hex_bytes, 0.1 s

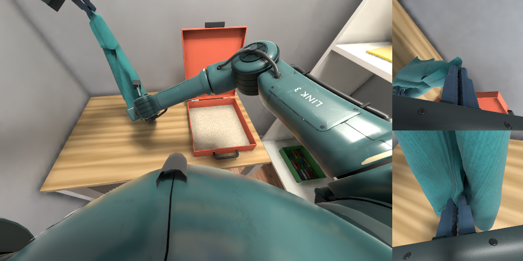R -245 408 417, -47 65 59, 78 0 63, 5. L -280 77 459, -9 66 75, 66 -52 54, 3. Base. Camera 532, 0 80 60, 100 0 0

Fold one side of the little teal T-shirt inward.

77080981380580D7F2FFF7547D37E98287D6813FFF800800800
